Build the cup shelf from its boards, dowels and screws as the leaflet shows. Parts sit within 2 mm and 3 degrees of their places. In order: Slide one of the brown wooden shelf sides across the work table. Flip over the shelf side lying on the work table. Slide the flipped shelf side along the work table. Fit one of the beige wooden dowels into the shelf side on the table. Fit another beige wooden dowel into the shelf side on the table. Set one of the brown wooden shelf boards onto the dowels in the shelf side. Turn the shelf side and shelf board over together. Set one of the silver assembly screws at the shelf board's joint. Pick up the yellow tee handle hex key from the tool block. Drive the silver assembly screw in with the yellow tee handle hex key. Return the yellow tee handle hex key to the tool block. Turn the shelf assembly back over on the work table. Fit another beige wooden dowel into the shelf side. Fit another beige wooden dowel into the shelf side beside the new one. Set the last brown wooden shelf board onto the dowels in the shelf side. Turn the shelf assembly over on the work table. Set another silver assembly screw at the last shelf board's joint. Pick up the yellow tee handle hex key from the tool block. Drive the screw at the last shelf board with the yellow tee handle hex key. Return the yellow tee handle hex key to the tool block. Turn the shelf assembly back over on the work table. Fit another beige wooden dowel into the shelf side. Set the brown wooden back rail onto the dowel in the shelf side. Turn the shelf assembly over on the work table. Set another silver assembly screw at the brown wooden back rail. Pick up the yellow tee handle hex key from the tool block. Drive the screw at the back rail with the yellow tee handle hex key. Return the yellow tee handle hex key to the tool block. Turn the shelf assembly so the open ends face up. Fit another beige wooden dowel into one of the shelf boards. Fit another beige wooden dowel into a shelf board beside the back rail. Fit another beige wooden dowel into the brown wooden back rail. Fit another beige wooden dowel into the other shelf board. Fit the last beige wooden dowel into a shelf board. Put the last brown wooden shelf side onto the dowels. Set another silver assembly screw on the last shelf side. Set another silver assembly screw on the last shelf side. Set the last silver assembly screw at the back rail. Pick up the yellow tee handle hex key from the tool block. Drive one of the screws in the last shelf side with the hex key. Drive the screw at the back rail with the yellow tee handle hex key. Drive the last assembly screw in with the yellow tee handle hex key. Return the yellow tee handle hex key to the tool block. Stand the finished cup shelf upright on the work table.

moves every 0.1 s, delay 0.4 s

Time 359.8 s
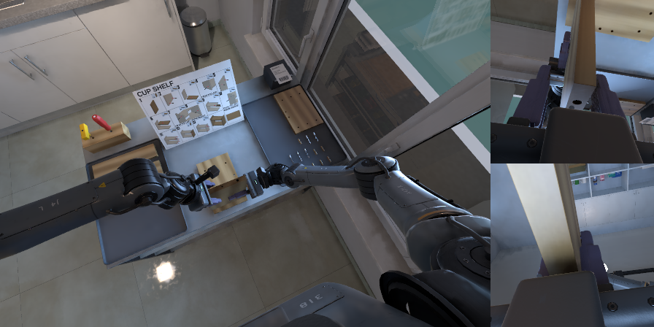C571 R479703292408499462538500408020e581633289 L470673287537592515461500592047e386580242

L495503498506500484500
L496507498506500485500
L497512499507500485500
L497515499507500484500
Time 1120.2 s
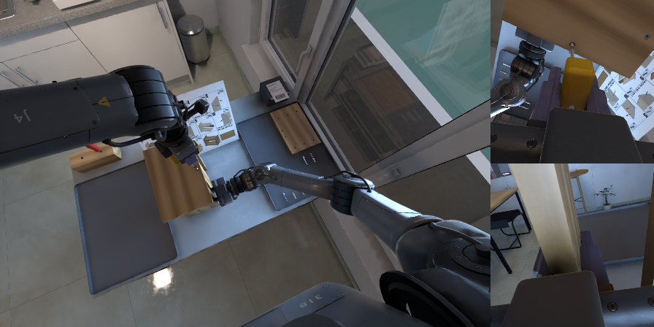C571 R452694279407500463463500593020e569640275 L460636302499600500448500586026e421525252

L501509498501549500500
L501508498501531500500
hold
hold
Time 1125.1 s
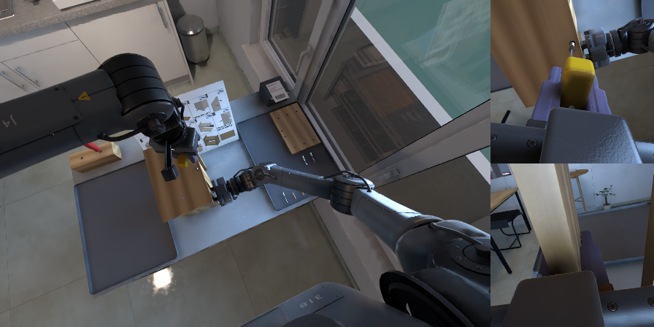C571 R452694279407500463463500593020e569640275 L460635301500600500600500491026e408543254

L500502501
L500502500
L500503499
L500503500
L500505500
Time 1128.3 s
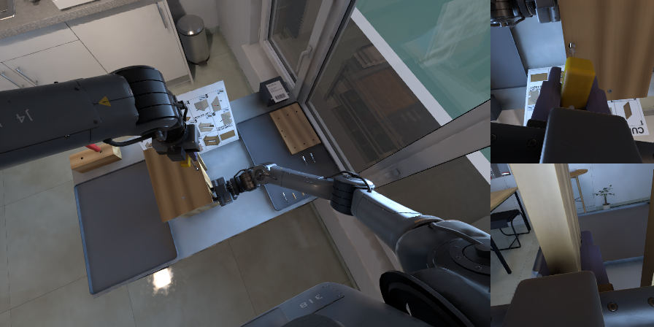C571 R452694279407501464464500593020e569640275 L460637302499600499400499503026e421526252

L501505499500555499500e499502501
L501505498500555499500e497504501
L501505498501554499500e498502500
L501505498501554499500e499501500
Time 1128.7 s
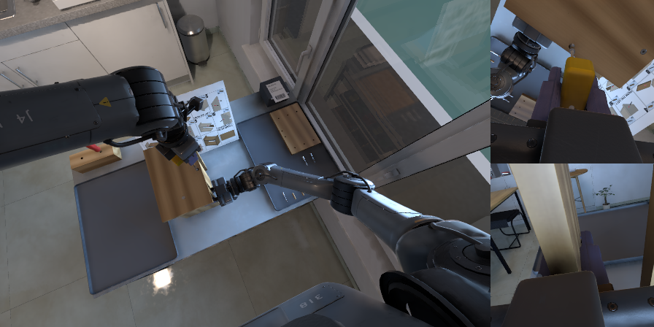C571 R452694279407501464464500593020e569640275 L460637302499600500433500575026e421526252

L500505498500555500500e501500501
L500505499500551500500
L500505499500532500500
L500505499501512500500
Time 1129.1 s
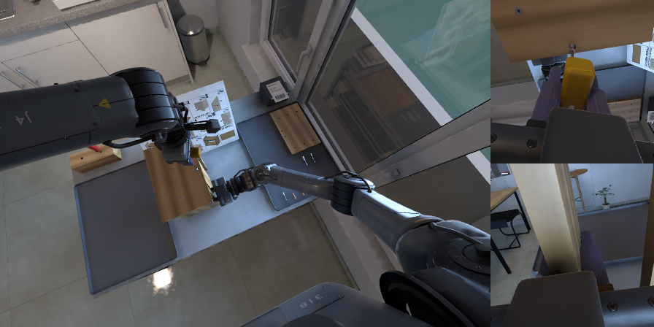C571 R452694279407501464464500593020e569640275 L460637302500600500508500600026e421525252

hold
hold
L500503500500500500500
L501501500500499500500
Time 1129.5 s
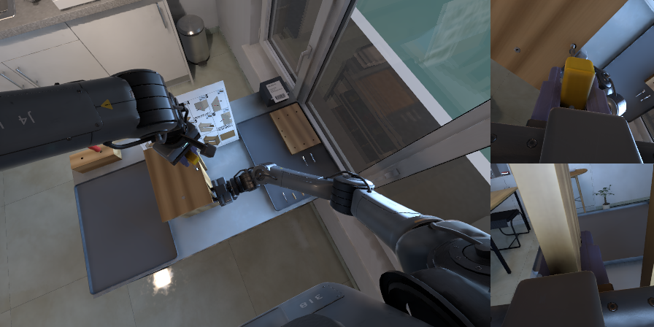C571 R452694279407501464464500593020e569640275 L460637302499600500561501579026e422524252

L501498499
L501495499501496500500
L501495500501477499500
L501498501500458499500
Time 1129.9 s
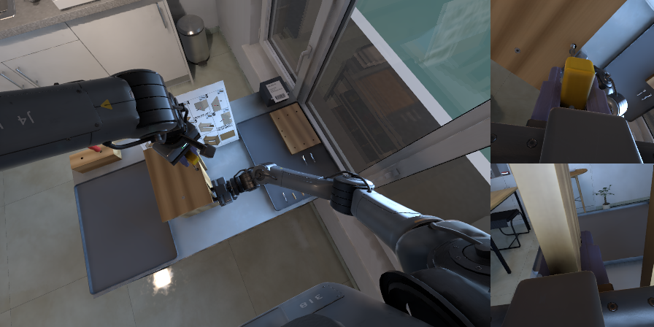C571 R452694279407501464464500593020e569640275 L460637302500600500561501579026e422524252

L500500501500449500500
L500501500500447500500
L500501500500447500500
L499500501500448500500e493511502
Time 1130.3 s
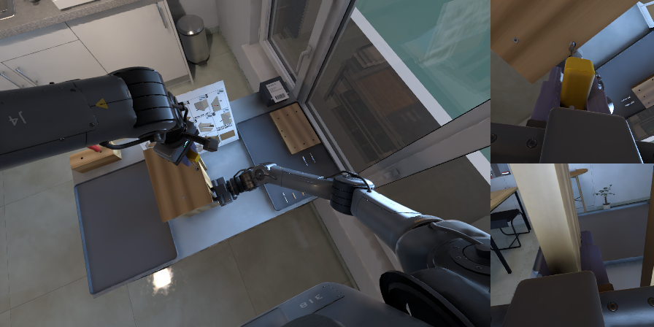C571 R452694279407501464464500593020e569640275 L461636301500600501540499592026e421524251

L499500501500448500500
L499500500500447500500
L499500499500447500500
L499500499500447500500
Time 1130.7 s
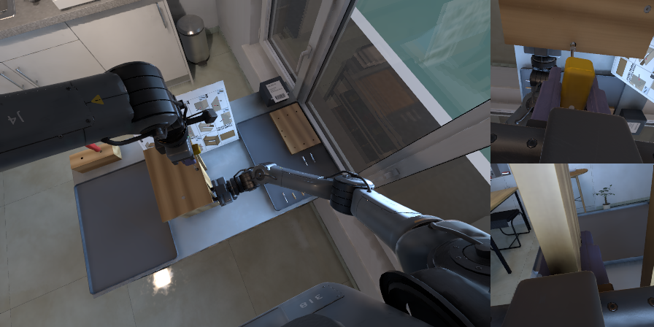C571 R452694279407501464464500593020e569640275 L461636302500600500461500592026e416531253

L499500500500447500500e495510501
L499500500500447500500
L499500500500447500500
L499500500500447500500e499502500
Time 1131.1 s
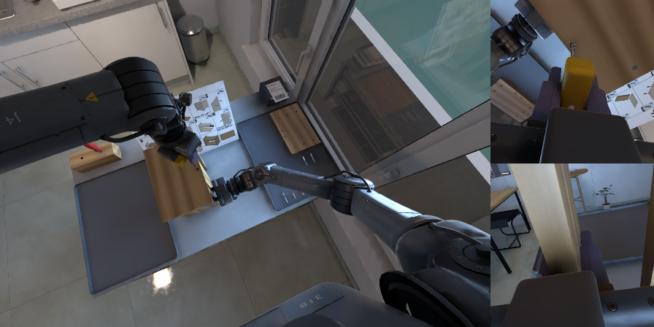C571 R452694279407501464464500593020e569640275 L460636302500600500406500535026e412536253

L500500499500447500500
L500500499500448500500e501499500
L499501499499448500500e501497500
L500500499500447500500e500500500
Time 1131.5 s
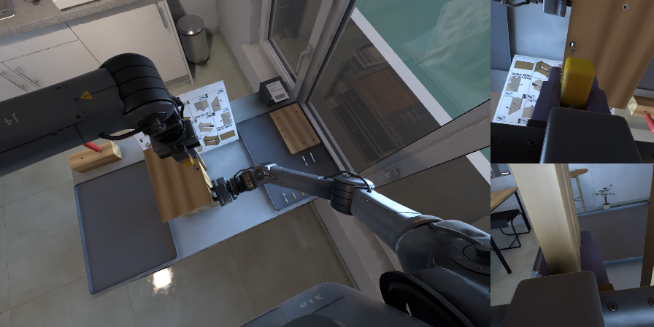C571 R452694279407501464464500593020e569640275 L460636302500600500411500455026e409541254

L501501498500447500500e500499500
L500501498500447500500
L500500500500447500500e500499499
L500500499500447500500e501498499
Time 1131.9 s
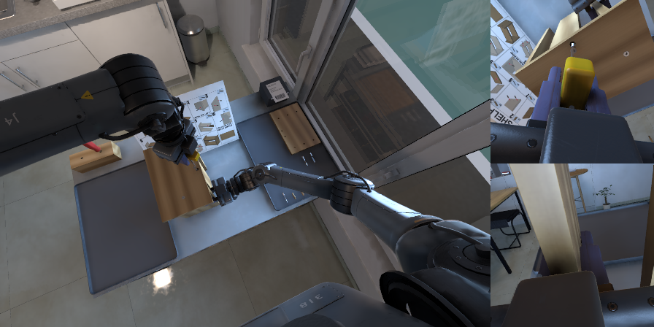C571 R452694279407501463463500593020e569640275 L459635302500600500471500404026e410541254

L500499499500447500500e500498500
L500500499500447499500e500499500
L501500499500447500500
L501500499500451500500
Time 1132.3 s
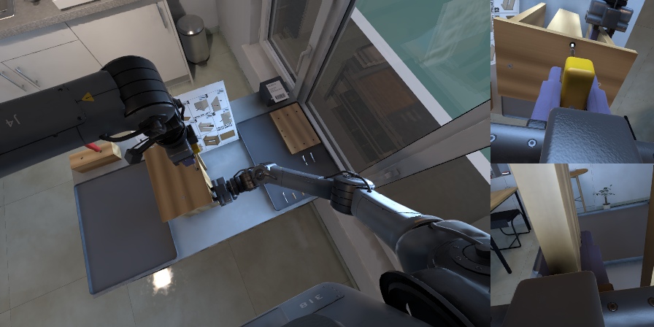C571 R452694279407501463463500593020e569640275 L460636302500600500550500414026e409541254

L500499500500470500500
L500500499500490500500
hold
hold
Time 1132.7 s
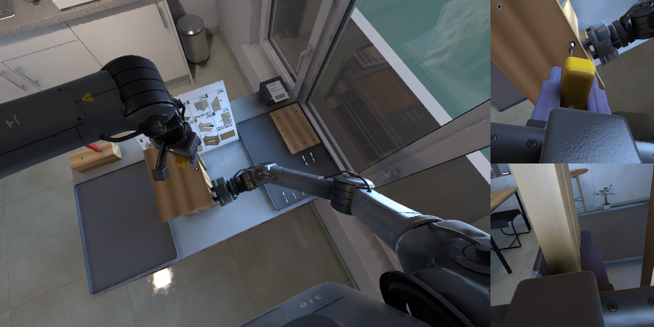C571 R452694279407501463463500593020e569640275 L460636301500600500597500477026e409542254

L499500500
L499500501500501500500
L499501501
L500503500e501498500
L500504499
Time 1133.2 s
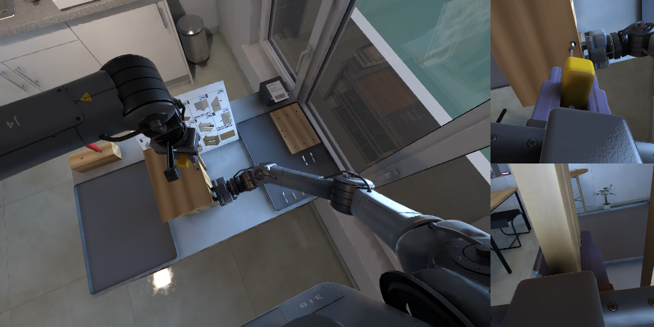C571 R452694279407501463463500593020e569640275 L460636301500600500600500494026e408544254

L500503499
L500505499
L500506500
hold
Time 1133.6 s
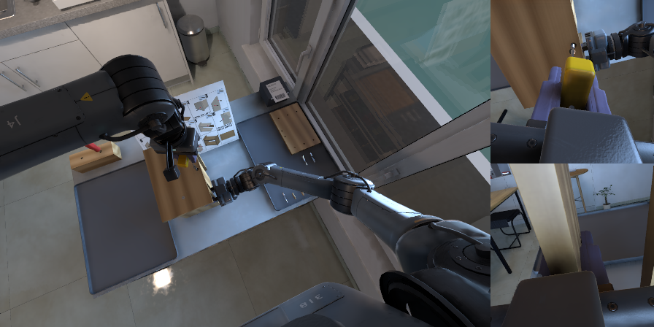C571 R452694279407501463463500593020e569640275 L460636301500600501600500494026e408544254

L500506499
hold
hold
L500504499
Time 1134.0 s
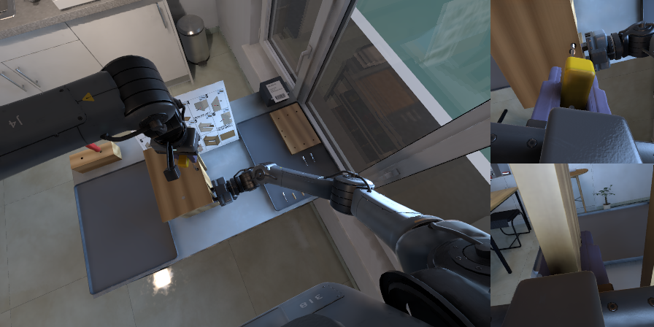C571 R452694279407501463463500593020e569640275 L460636301500600500600500493026e409543254

L500502499
L500502498
hold
L500503498
L500504498
L500506498
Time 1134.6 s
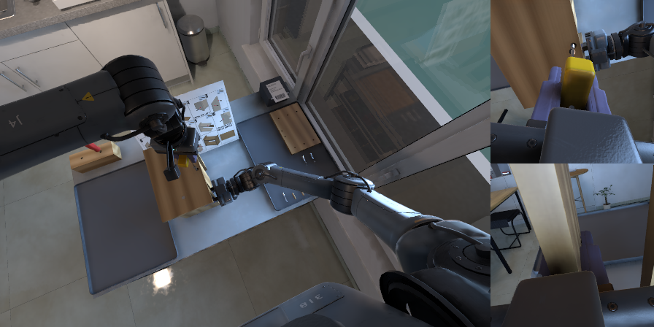C571 R452694279407501463463500593020e569640275 L460636301500600500600500493026e409543254

L500507499
hold
L500507498
hold
hold
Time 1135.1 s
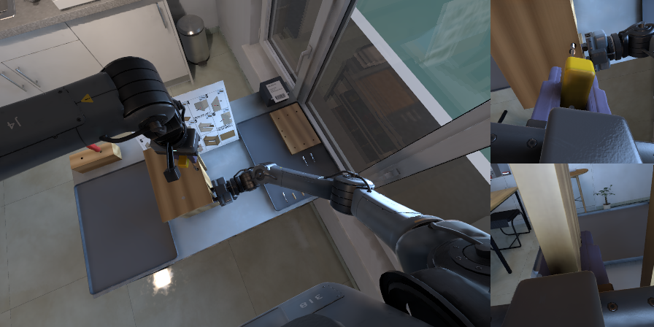C571 R452694279407501463463500593020e569640275 L460636301500600501600500493026e408544254

L500505498
L500503498
L500502498
L501502497
L501503497
L500505497
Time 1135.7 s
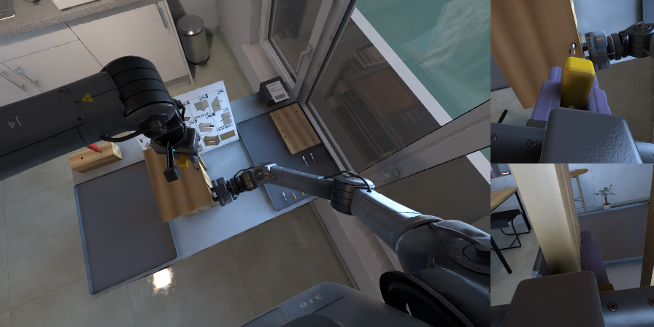C571 R452694279407501463463500593020e569640275 L460636301500600501600500493026e408544254

L500506497
hold
L501507497
hold
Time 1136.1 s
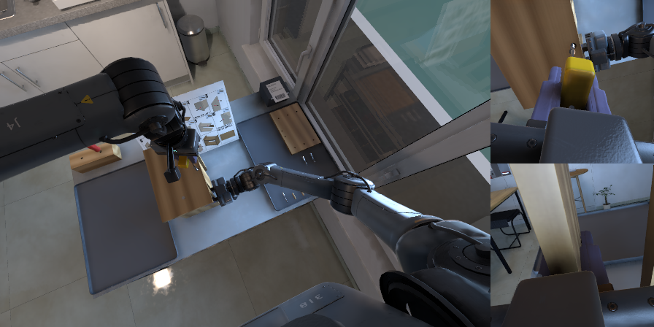C571 R452694279407501463463500593020e569640275 L460636301500600502600501494026e408543254

hold
L500504498
L500501498
L500499498
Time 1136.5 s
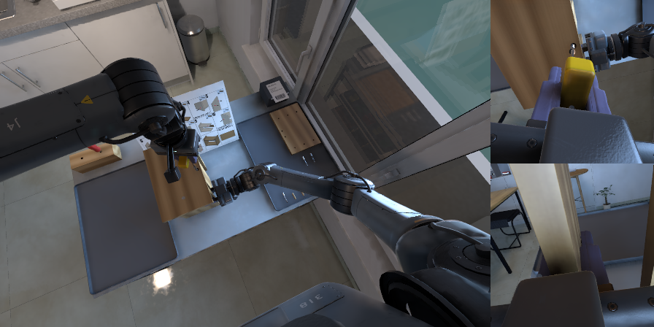C571 R452694279407501463463500593020e569640275 L460636301500600502600501494026e408544254

L500498499
hold
L500499500
hold
hold
